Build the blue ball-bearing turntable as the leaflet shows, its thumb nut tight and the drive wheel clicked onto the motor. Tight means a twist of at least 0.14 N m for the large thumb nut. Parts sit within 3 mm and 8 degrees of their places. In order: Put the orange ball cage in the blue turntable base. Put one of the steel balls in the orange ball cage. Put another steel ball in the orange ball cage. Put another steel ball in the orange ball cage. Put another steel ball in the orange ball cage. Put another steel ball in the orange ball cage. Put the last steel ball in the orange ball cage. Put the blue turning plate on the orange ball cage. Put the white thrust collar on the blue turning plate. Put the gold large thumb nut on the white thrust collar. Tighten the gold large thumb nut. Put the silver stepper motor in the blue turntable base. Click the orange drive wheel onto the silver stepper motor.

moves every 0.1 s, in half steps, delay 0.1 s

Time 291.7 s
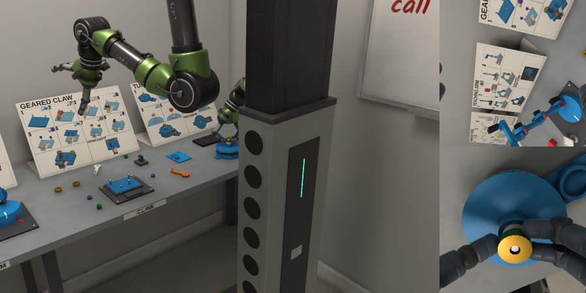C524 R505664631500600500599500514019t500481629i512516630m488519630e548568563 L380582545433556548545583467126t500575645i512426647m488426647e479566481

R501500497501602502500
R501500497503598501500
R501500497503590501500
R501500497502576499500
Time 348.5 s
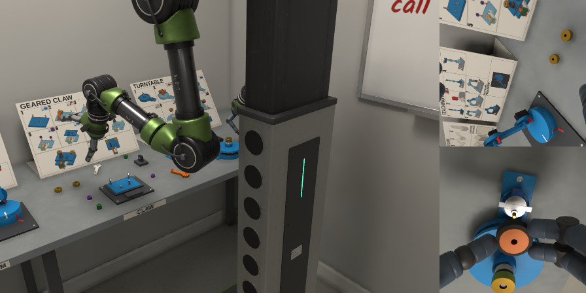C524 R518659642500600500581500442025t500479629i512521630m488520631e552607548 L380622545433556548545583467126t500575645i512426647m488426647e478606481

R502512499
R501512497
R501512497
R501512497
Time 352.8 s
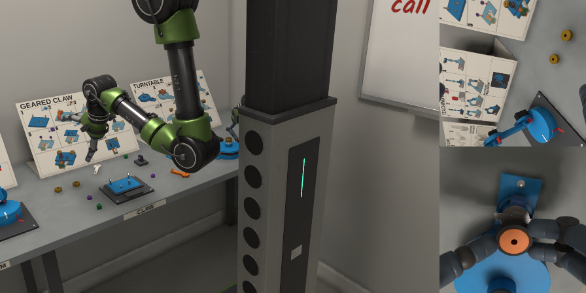C524 R518668642500600500581500442025t500479629i512521630m488520631e552607548 L380622545433556548545583467126t500575645i512426647m488426647e478606481

R502502499
hold
hold
hold
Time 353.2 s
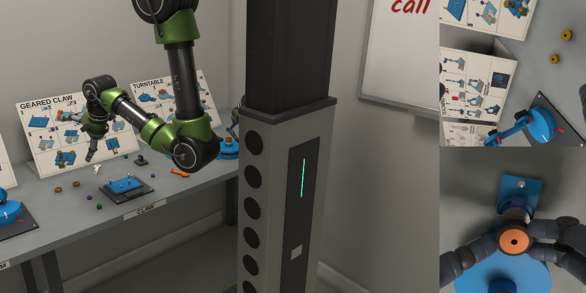C524 R518668642500600500581500442025t500479629i512521630m488520631e552607548 L380622545433556548545583467126t500575645i512426647m488426647e478606481

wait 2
R502500499
hold
R502502499
R502502499
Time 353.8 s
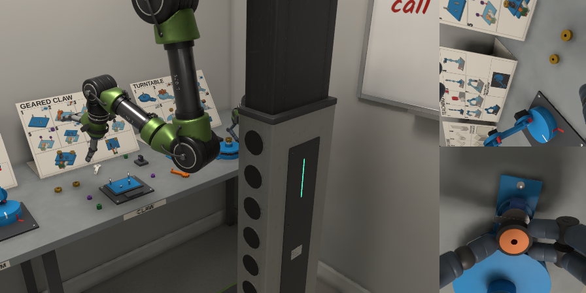C524 R519669642500600500581500442025t500479629i512521630m488520631e552607548 L380622545433556548545583467126t500575645i512426647m488426647e478606481

R502502499
R502502499
R501502497
R501502497
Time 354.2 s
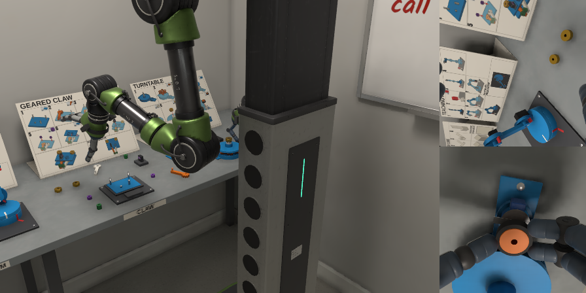C524 R519669642500600500581500442025t500479629i512521630m488520631e552607548 L380622545433556548545583467126t500575645i512426647m488426647e478606481

R501502497
R499504498
R499504498
R499504498
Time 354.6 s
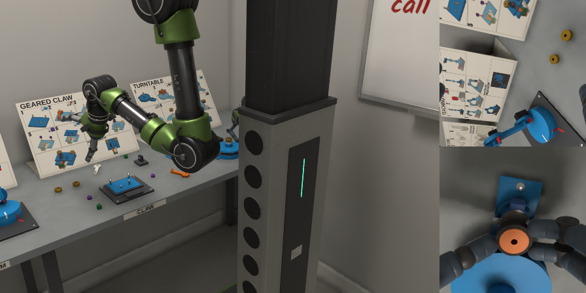C524 R519670642500600500581500442025t500479629i512521630m488520631e552607548 L380622545433556548545583467126t500575645i512426647m488426647e478606481

R501504497
hold
R501506497
hold
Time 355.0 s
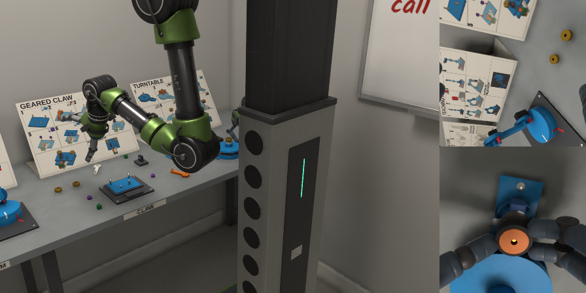C524 R519670642500600500581500442025t500479629i512521630m488520631e552607548 L380622545433556548545583467126t500575645i512426647m488426647e478606481

R502498499
hold
hold
hold
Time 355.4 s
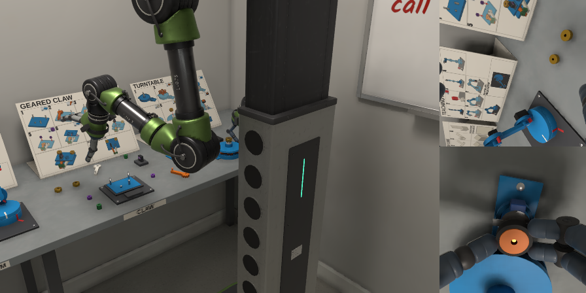C524 R519670642500600500581500442025t500479629i512521630m488520631e552607548 L380622545433556548545583467126t500575645i512426647m488426647e478606481

R499500498
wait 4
R501498497
hold
R501496497
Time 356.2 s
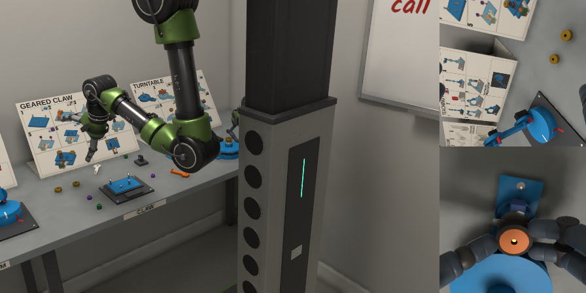C524 R519670642500600500581500442025t500479629i512521630m488520631e552607548 L380622545433556548545583467126t500575645i512426647m488426647e478606481

hold
R500494500
hold
hold
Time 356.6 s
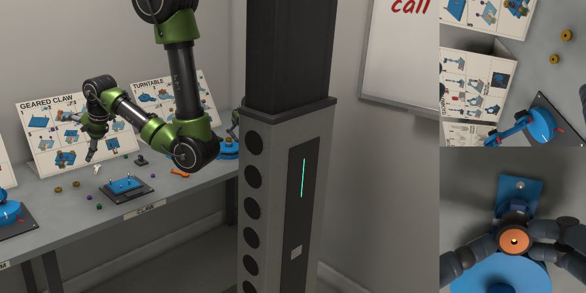C524 R519670642500600500581500442025t500479629i512521630m488520631e552607547 L380622545433556548545583467126t500575645i512426647m488426647e478606481

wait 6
R500500500
R500502500
hold
R502502499
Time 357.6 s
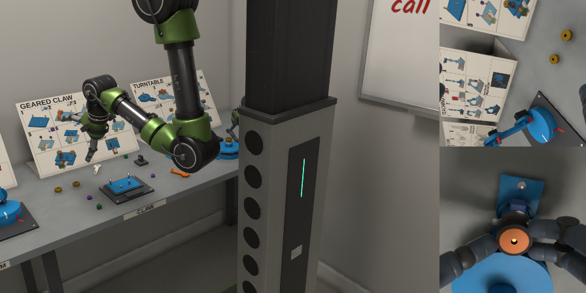C524 R518670642500600500581500442025t500479629i512521630m488520631e552607548 L380622545433556548545583467126t500575645i512426647m488426647e478606481

hold
R502502499
hold
R501502497
hold
R501504497
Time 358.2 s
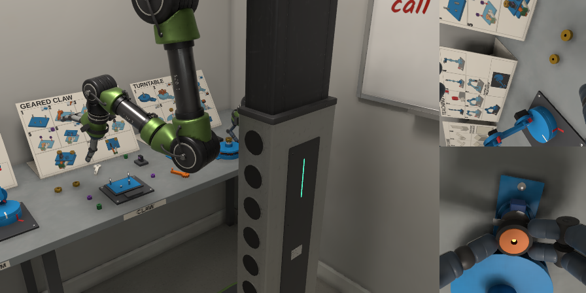C524 R519670642500600500581500442025t500479629i512521630m488520631e552607548 L380622545433556548545583467126t500575645i512426647m488426647e478606481

hold
hold
R502500499
hold
hold
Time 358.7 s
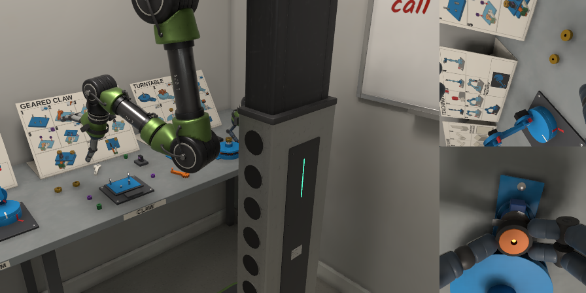C524 R519671642500600500581500442025t500479629i512521630m488520630e552607548 L380622545433556548545583467126t500575645i512426647m488426647e478606481

hold
R501500497
hold
Rt500504498i500498500
Rt500501499i500499500m500499499
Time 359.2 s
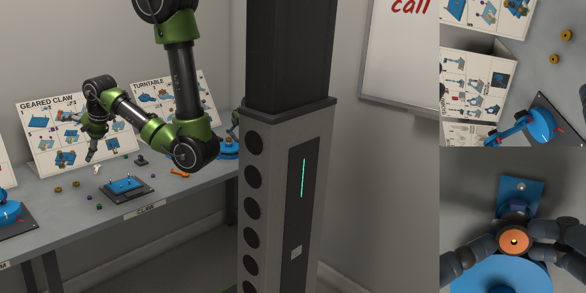C524 R519670642500600500581500442025t500479629i512521630m488520631e552607548 L380622545433556548545583467126t500575645i512426647m488426647e478606481

Rt500499500i500501500m500501500
Rt500498500i500502500m500502500
Rt500497500i500503500m500503500
Rt500496500i500504500m500504500
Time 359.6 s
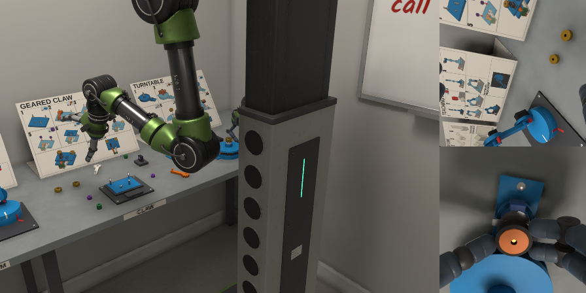C524 R519671642500600500581500442027t500477629i512522630m488521630e552607548 L380622545433556548545583467126t500575645i512426647m488426647e478606481

Rt500492500i500507500m500508500
Rt500494500
hold
hold
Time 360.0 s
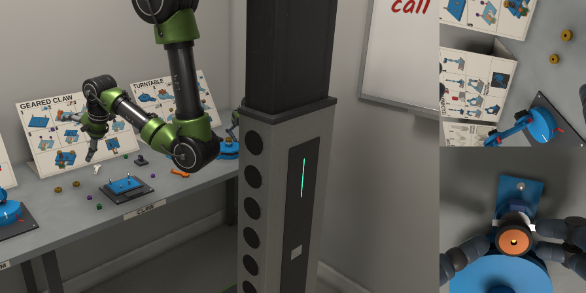C524 R519671642500600500581500442041t500470629i512528631m488528631e552607548 L380622545433556548545583467126t500575645i512426647m488426647e478606481

Rt500498500i500502500m500502500
R502496499
R501492497
R501484497
R501480497t500498501i500502501m500502501
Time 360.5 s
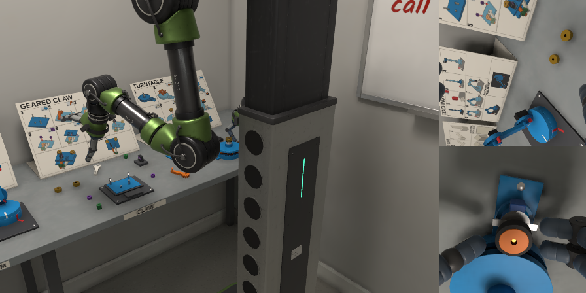C524 R519670642500600500581500442046t500468629i512531631m488531631e552607548 L380622545433556548545583467126t500575645i512426647m488426647e478606481

R502470499
R502462499t500498502i500503502m500503502
R502452499t500490513i500510513m500510513
R500446500t500484515i500513514m500513514
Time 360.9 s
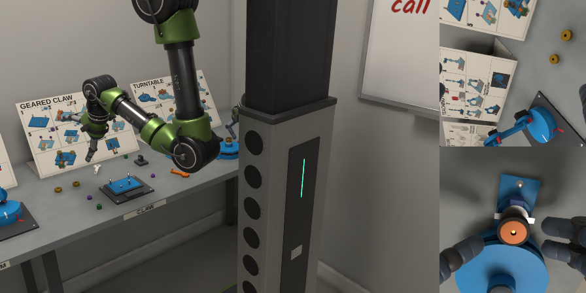C524 R519666642500600500581500442050t500466630i512533632m488533632e552607547 L380622545433556548545583467126t500575645i512426647m488426647e478606481

R500440500t500480511i500523511m500523511
R498432501t500478504i500521504m500521504
R498426501t500475501i500521502m500521502
R498420501
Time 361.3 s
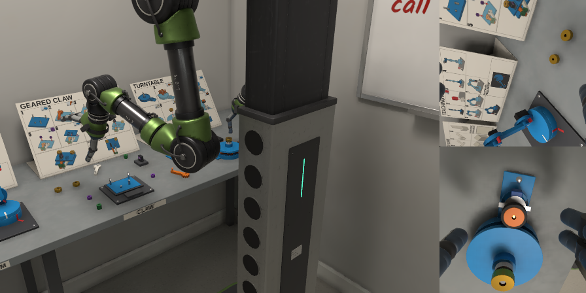C524 R519656642500600500581500442096t500443645i512556647m488556647e552607548 L380622545433556548545583467126t500575645i512426647m488426647e478606481

R497418499i500511500m500511500
R497418497m500506499
R499422496
R501428497
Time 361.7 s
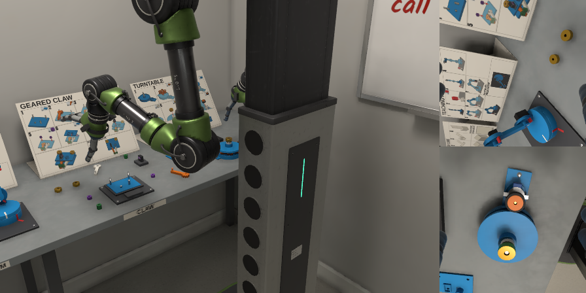C524 R518643642500600500581501442126t500425645i512573647m488573647e552607550 L380622545432556548545583467126t500575645i512426647m488426647e478606481

R503434497
R505442496
R506454493
R507464495
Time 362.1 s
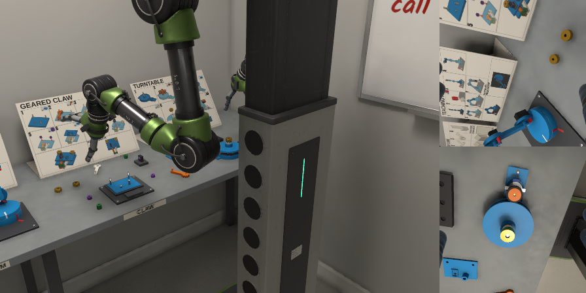C524 R518631642500600500581500442126t500425645i512574647m488574646e551607553 L380622545433556548545583467126t500575645i512426647m488426647e478606481

R505478496
hold
R501496497
hold
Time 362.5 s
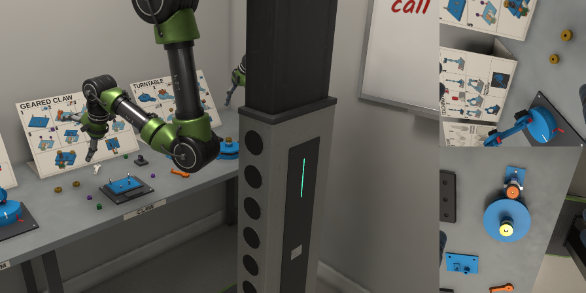C524 R519627641500600500581500442126t500425645i512574647m488574646e551607555 L380622545433556548545583467126t500575645i512426647m488426647e478606481

hold
hold
hold
hold
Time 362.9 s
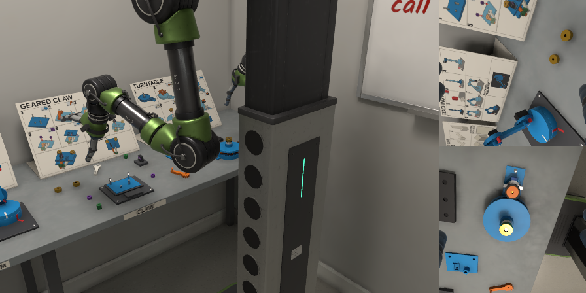C524 R519627641500600500581500442126t500425645i512574647m488574646e551607555 L380622545433556548545583467126t500575645i512426647m488426647e478606481

hold
hold
hold
hold
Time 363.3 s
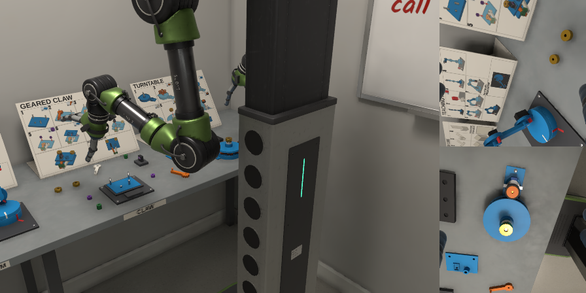C524 R519627641500600500581500442126t500425645i512574647m488574646e550607555 L380622545433556548545583467126t500575645i512426647m488426647e478606481

done
